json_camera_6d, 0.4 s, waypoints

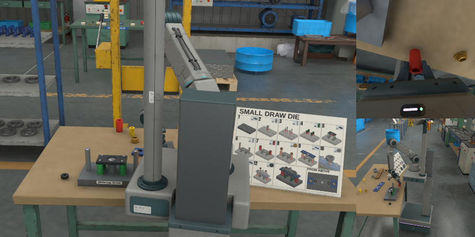R -49 213 1495, 23 97 -3, 83 -18 52, 33. Base. Camera 809, 3 -93 -37
{"arm": {"position": [-0.049, 0.213, 1.495], "rotation": [-0.503, 0.145, 0.852, 0.833, -0.180, 0.523], "gripper": 0.033}, "base": [0.000, 0.000, 0.000]}

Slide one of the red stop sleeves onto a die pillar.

{"arm": {"position": [-0.049, 0.188, 1.486], "rotation": [-0.503, 0.146, 0.852, 0.833, -0.180, 0.523], "gripper": 0.023}, "base": [0.000, 0.000, 0.000]}
